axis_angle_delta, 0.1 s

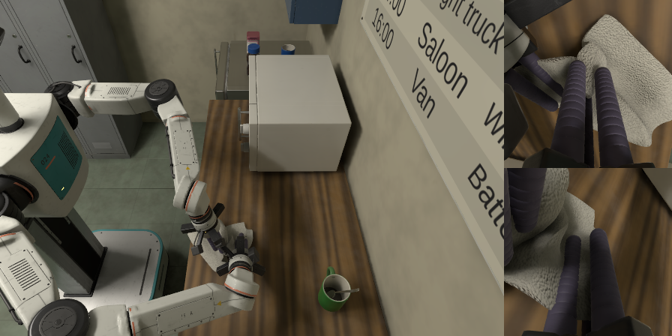R 698 -176 912, 0 87 -50, 0 50 87, 12. L 631 -213 935, 26 -14 -96, -97 -3 -26, 13. Camera 725 -676 1842, 1 66 -75, 100 -1 0

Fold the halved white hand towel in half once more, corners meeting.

right position: 0.0 0.0 0.0; rotation: -0.59 -0.75 0.29 0.1; gripper: 0.6
left position: 0.0 0.0 0.0; rotation: 0.58 0.77 -0.27 0.1; gripper: 3.2
